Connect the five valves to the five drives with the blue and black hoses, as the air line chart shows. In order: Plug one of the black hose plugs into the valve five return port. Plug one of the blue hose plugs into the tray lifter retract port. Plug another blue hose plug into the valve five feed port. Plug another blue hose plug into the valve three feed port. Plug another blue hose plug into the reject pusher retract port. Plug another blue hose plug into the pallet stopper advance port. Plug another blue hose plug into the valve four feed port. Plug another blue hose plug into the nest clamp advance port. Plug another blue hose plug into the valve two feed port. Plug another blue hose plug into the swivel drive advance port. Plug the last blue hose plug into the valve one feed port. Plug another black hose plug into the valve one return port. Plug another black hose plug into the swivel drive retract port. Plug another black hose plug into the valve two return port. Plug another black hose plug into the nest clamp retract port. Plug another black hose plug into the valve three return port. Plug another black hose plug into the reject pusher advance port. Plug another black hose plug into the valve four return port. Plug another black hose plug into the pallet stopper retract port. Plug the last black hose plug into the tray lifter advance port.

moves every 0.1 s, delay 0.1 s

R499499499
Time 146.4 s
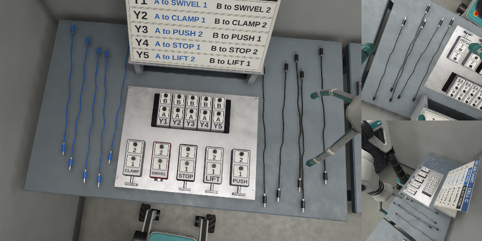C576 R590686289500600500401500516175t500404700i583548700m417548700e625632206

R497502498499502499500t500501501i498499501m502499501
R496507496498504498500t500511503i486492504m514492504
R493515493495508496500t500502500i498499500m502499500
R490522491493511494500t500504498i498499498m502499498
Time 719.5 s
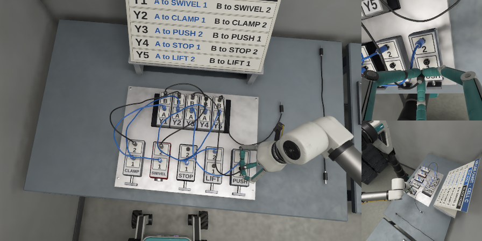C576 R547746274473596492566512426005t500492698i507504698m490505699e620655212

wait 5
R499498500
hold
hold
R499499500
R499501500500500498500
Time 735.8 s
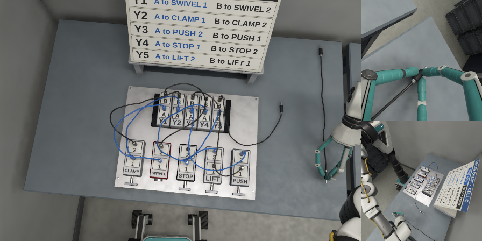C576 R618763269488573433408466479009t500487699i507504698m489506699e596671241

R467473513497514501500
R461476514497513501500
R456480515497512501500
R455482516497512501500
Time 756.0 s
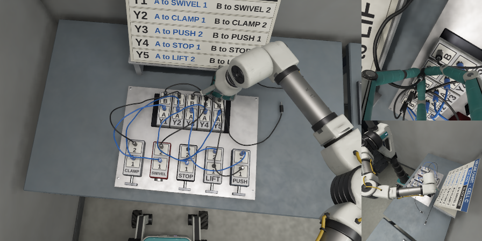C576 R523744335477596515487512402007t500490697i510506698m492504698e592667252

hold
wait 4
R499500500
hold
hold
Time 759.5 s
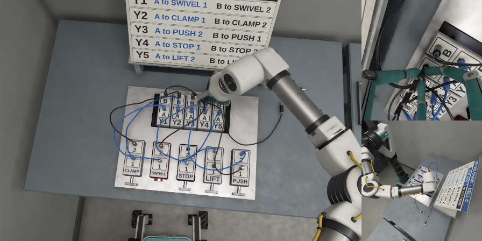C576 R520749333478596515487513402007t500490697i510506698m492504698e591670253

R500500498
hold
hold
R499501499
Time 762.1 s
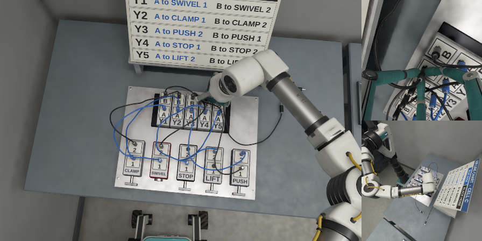C576 R520751333478596515487513402006t500491697i509506698m492503697e591671253

hold
R499506499t500519492i474484487m526487487
R499508499t500520492i473484487m527486487
R499510499
R499512499
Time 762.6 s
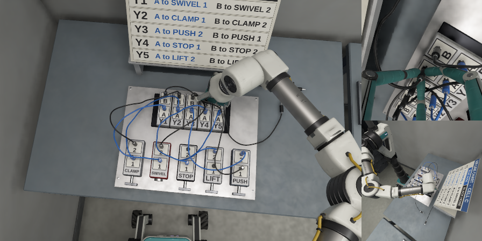C576 R520751333478596515487513402006t500491697i509506698m492503697e591671252

hold
hold
hold
R499504499t500518493i475484488m526488488
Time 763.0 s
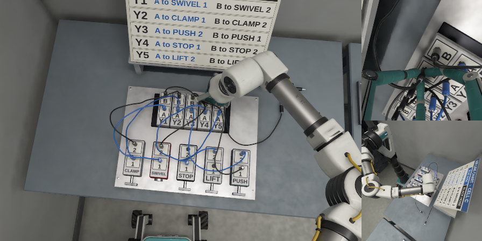C576 R520753333478596516487513402006t500491697i509507698m492502697e591671253

R499500499
R499498499t500517494i476485489m525488489
R499496499
R499496499i477485489m524489489
R498496499t500513495i481487491m520491491
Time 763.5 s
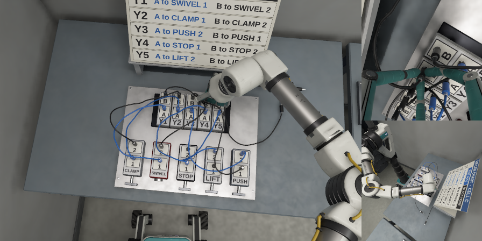C576 R520752333478596515487512402006t500491697i509507698m492502698e591671253

Rt500510497i485490494m516493494
hold
Rt500512496i482488492m519492492
R499497499t500515494i479486490m522490490
Rt500513495i481487491m519491491
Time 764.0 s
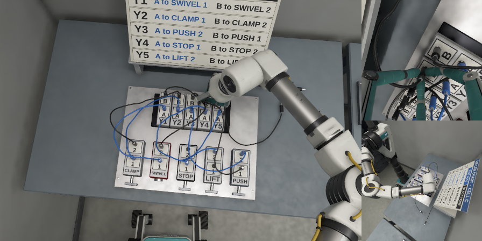C576 R520752333478596515487512402006t500491697i509507698m492503698e591671253

R499498499t500506498i490492496m510496496
R499499498t500494501i502500500m497504500
Rt500491502i506502501m492506501
R499498498t500490502i507502501m492507501
R500499499t500495501m493506501
Rt500499500i502501500m495504501
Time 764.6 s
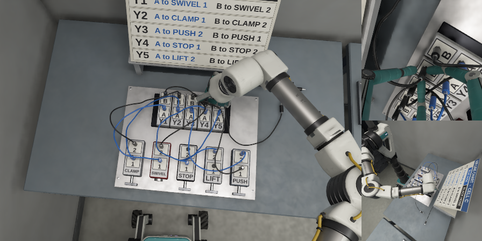C576 R520752333478596515487513402020t500482699i515509699m486507699e591671252

R499499499m496503501
R498496499i499500500
R498490499
R498483499
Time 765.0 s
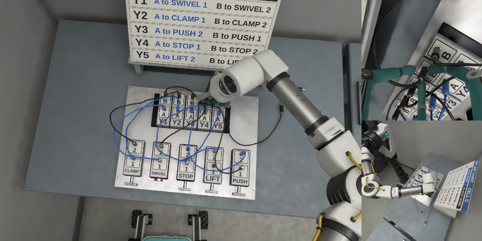C576 R520751333478596515487513402025t500481699i516509699m483510699e591671252

R498477498
R499469497t500499500i501500500
R501460496
R503452495
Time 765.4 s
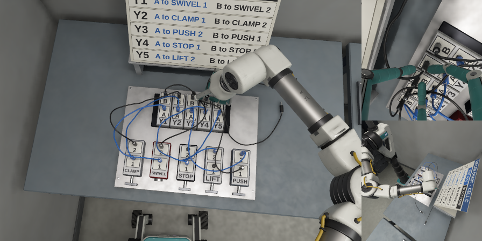C576 R520743333478596515487513402026t500481699i516509700m482511700e592668252

R505449493
R507451494500499499500m501499500
R509456495499497497500
R513465496497495494500
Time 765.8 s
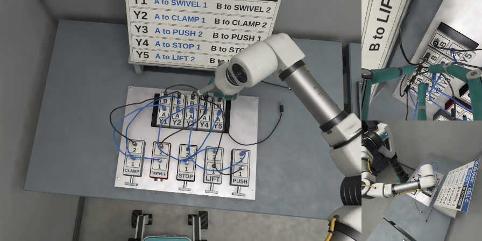C576 R522727331479596516488513402027t500480699i517509700m482511700e594661251

R516474497496493490500m501499500
R517481497495491488500
R517485498494490487500
R516486498494490486500
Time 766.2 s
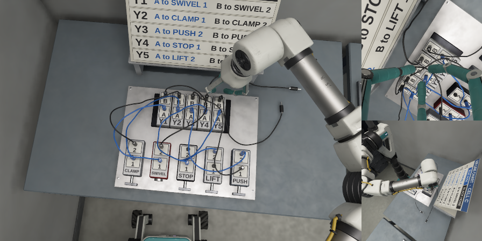C576 R529719330488599510498509400026t500480699i517509700m483510700e592655252

R516486498494490486500
R516487498495491486500
R515487499495491487500
R513490499496493489500
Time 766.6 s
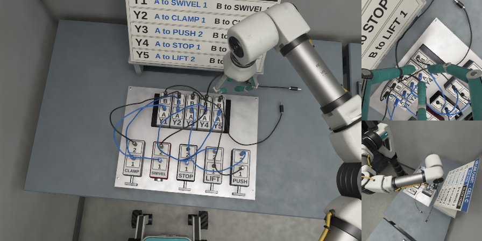C576 R536715329503600503510502401026t500480699i517509700m483510700e587650256

R510492499497494492500
R506495499498496495500
R503496498499498497500
hold
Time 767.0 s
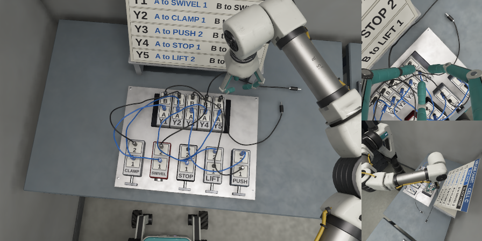C576 R540713329512599499517497401026t500480699i517509700m483510700e584647258

R499498499
hold
hold
R504501499500498498500
R510504500499495496500e501498499
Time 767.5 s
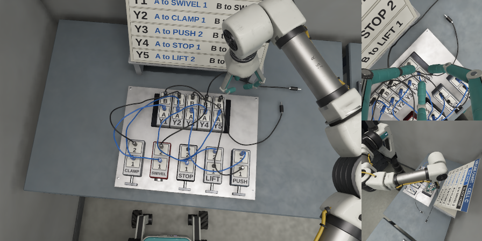C576 R540712329513599499517497401026t500480699i517509700m483510700e584646258

R518508500499491494500
R524510500499487492500
R527512499499485490500
R529512500499485490500
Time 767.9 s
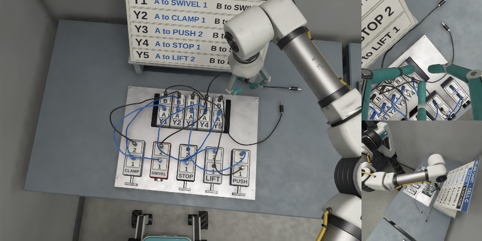C576 R546715330518598500525495403026t500480699i517509700m483510700e585646257

R529511501498485490500
R529512500498485490500
R528512500498484489500
R528512500499485489500
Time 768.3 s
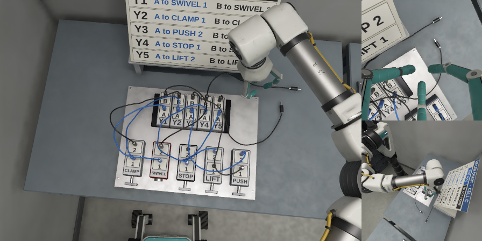C576 R557719330530596502541489410026t500480699i517509700m483510700e587646256

R529512500499485490500
R529513500499485490500
R529516501500486490500
R528520503501487490500
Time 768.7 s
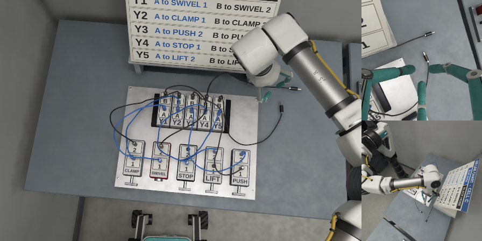C576 R568724331540591507555482419026t500480699i517509700m483510700e590647254

R530525506503490491500
R532530508504492492500
R534533510506493493500
R535534511506494493500
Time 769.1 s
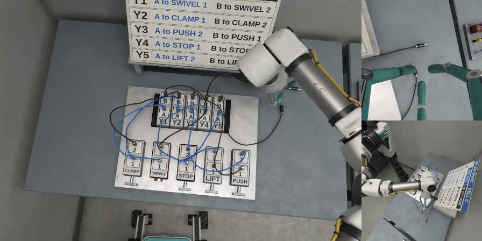C576 R579732334548586515563477426026t500480699i517509700m483510700e593649251

R535534511507494493500
R535535512507494493500
R530536512507494494500
R525537513506495494500
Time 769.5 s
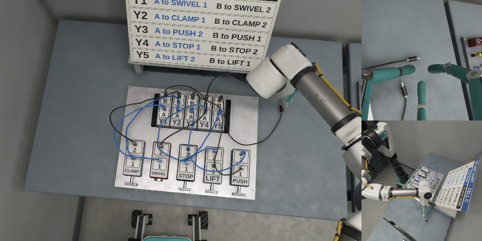C576 R592744339554581524566477429026t500480699i517509700m483510700e596655249

R516537513506495495500
R509535513505496496500
R502530510503497497500e490516509
R500522508502498498500
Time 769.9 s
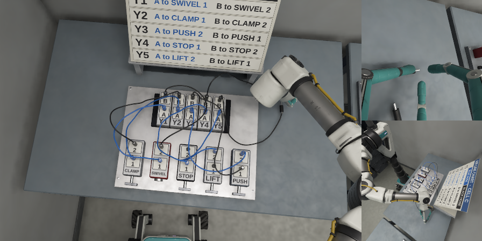C576 R599756344557576532569477431026t500480699i517509700m483510700e595661249

R499512505
hold
hold
hold
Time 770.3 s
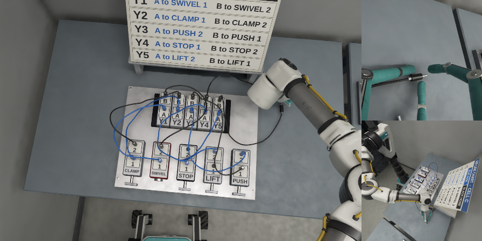C576 R599762347558574534570477432026t500480699i517509700m483510700e593664252

hold
R502503499
R504507498
R504509498
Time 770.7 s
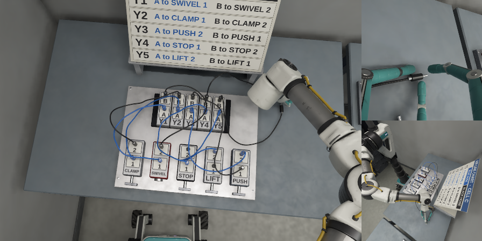C576 R600763347558574534570477432026t500480699i517509700m483510700e593664252

R502508498i499500500m501499500
R500507499t500501500
R499505499t500503500i497499500m503499500
R498504499t500502499i497498499m502498499
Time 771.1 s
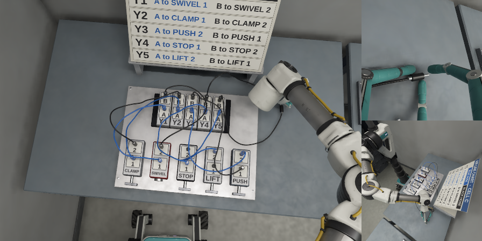C576 R601766346558574534570477432023t500481699i516509700m486509699e593666252

R498504499t500505498i493495497m505495498
Rt500505499i493496498m505495499
R498502498m503496499
Rm502497499
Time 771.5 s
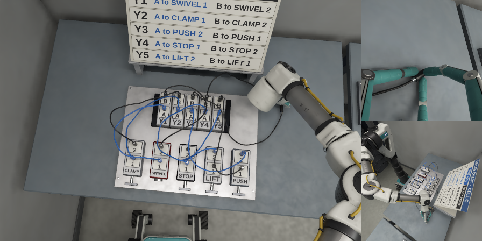C576 R600767347558574535570478432010t500486698i509505697m491507698e592667252

Rt500503500i498499500m503496499
hold
Ri497498499
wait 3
R500499498
R500497498
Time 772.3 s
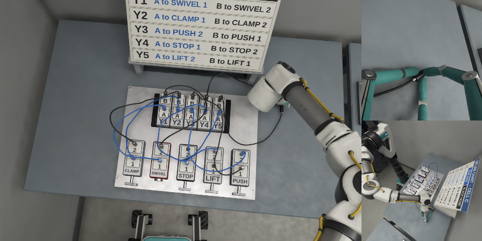C576 R600767347558574535570478432009t500487699i508505698m492507698e592667252

R500493497
R500489496
R497483494499500499500t500502499i501501500m502497499
R494480490496501499500i502502501
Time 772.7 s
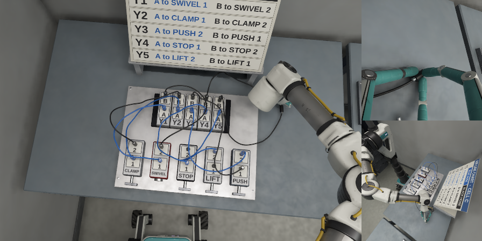C576 R600765346558574534570477432008t500486699i507504697m491507698e593666252

R491473484493501499500
R487468479491502499500t500503499i499499500
R485466474492505500500
R482467471493509500500
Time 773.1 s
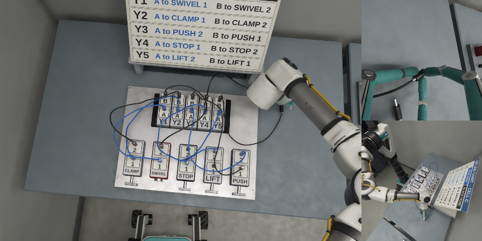C576 R598757340559576528569472433009t500487698i508505698m491507698e595661251

R481471468495514501500
R480474467497517501500
R480476467499519501500
R480478468499520501500i499499500m504497499
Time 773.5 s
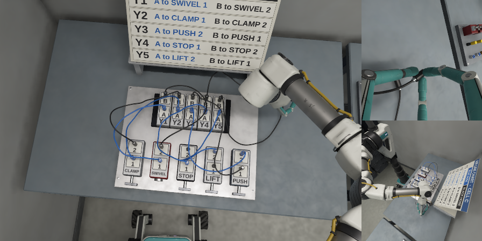C576 R592748329561578515558469425009t500487698i508504698m491507698e595657250

R481481470499520501500t500504499i498499499e494494505
R483485473499520501500t500503500
R486490478499520501500i499500500m502498499
R489496482500520500500i500501501m503497499
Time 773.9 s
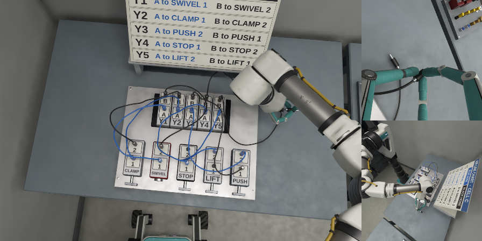C576 R586742318562579500539469413008t500487699i507504697m492507699e593654252

R491499485500520500500
R491500487500520500500
R491499487499520500500
R491499486499519500500e491502507
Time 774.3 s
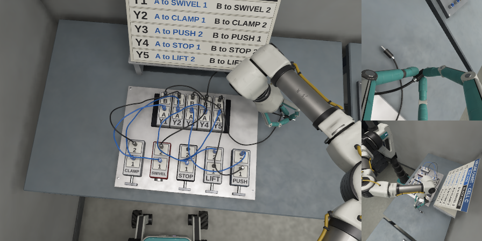C576 R583742312560579486518470406008t500487699i507505698m492507699e590656254

R492499486500519500500e491497507
R492499487500519500500e491494507
R492499487500520500500e491495506
R492499487500520500500
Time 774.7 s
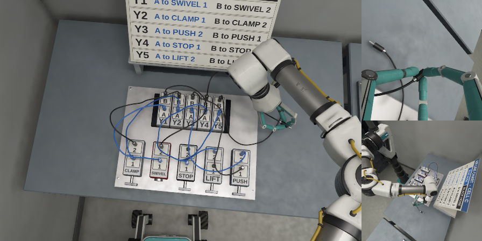C576 R580742307555579473497469405008t500487699i507505698m492507699e587655256

R492499487500520500500e494499504
R492501486500519500500e495499503
R492500486500519500500
R492499487500520500500
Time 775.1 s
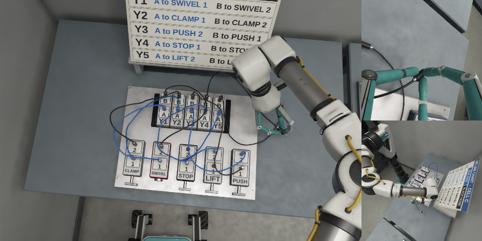C576 R577742302547579461475469408008t500487699i507505698m492507699e585654258

R492500487499520500500
R492501489499520500500
R491501492498519499500
R490502494497519499500e491508506
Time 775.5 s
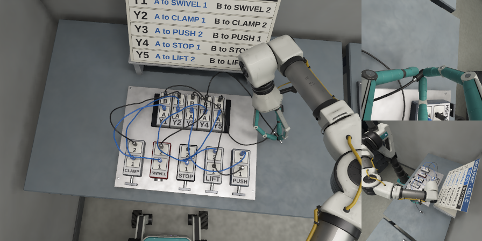C576 R574743298537579450454468417008t500487699i507505698m492507699e585656258

R490503495496519499500e488505508
R490502496497519499500i500499500m503497498
R490502496497519499500
R491502495497519499500
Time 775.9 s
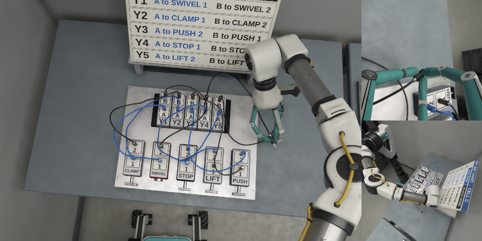C576 R570744296525576440436466431008t500487699i508504698m493507698e582658260

R491503495496519499500
R491503495496519499500
R491503494497519499500
R492503494497519499500
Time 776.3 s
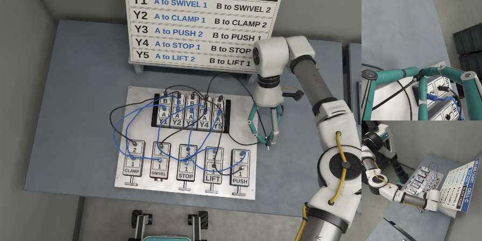C576 R566745294512573433422464448008t500487699i508504698m493507698e581662261

R492503494497519499500t500503499m501497499
R491504494496519499500
R490506495497519499500
R490509495497519500500t500504499i498500500m503496499
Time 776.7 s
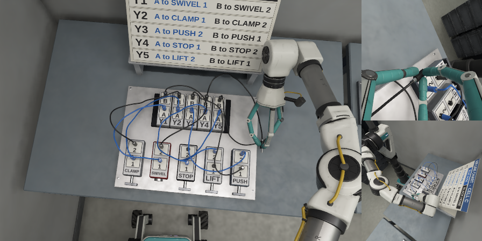C576 R563747292497570429412464468008t500487699i508504698m492507698e582667260

R491511496497520500500
R492512496497520501500
R492511496497518501500
R492510496498516501500
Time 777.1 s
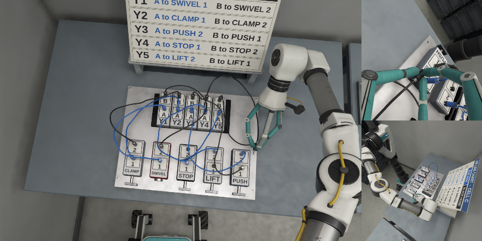C576 R559751291480568429408463491007t500488699i507504699m492507699e584672258

R493507497498512501500
R494505498499509500500
R496502498499506500500
hold
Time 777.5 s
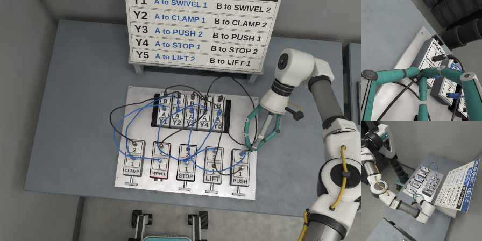C576 R556753291470566431408462504007t500488699i507504699m492507699e586676256

R498499498500501500500
hold
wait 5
R499502497500499500500
R500505496
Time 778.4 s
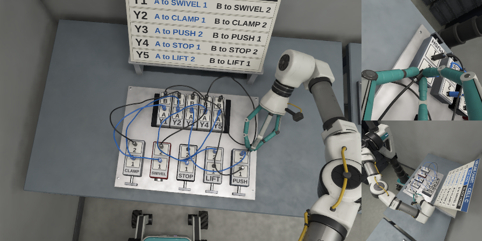C576 R556754291469566431408462506007t500488699i507504699m492507699e586676255

R500507497500498499500
R499507498
R498505499
R499504498t500502499
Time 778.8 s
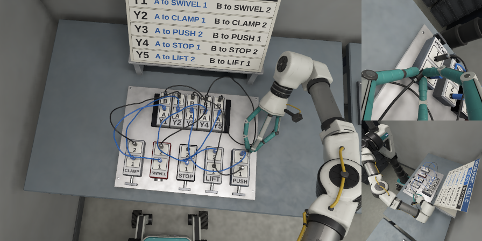C576 R556756290470566431407462504007t500488699i507504699m492507699e585677256

R499504497t500501500i499500500m501499500
R499506496t500499500i501500500m499500500
Rt500498500i501500500m498500500
Rt500497500i501500500m498500500
